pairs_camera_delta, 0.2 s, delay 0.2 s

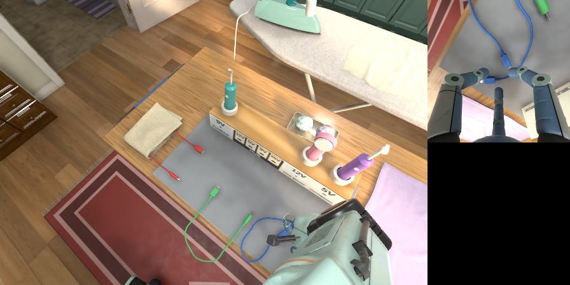R 217 247 545, 4 45 89, 41 -82 40, 41, tips 0 -29 147, 25 14 146, -24 14 147. Base. Camera 661, -3 -45 -89

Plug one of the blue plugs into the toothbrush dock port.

position x=+9 y=+6 z=-2 rotation rx=+0.5 ry=+7.6 rz=+15.1 grip=-1 thumb thumb_x=+0 thumb_y=+0 thumb_z=+0 index index_x=+0 index_y=+0 index_z=+0 middle middle_x=+0 middle_y=+0 middle_z=+0
